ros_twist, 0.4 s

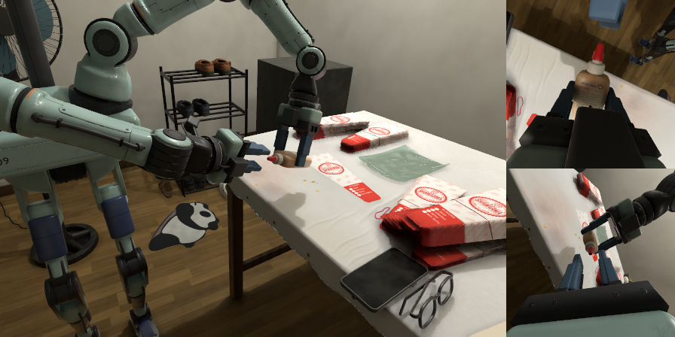R 383 356 146, -21 91 -35, 17 39 90, 31. L 359 460 109, 17 -34 -92, -96 -25 -8, 56. Camera 887 24 449, -74 47 -48, 53 85 2

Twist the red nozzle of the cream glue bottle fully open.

right_twist: {linear: {x: -0.015, y: 0.068, z: -0.027}, angular: {x: 0.00, y: 0.00, z: 0.00}}
right_gripper: {position: 0.026}
left_twist: {linear: {x: 0.000, y: 0.000, z: 0.000}, angular: {x: 0.00, y: 0.00, z: 0.00}}
left_gripper: {position: 0.050}
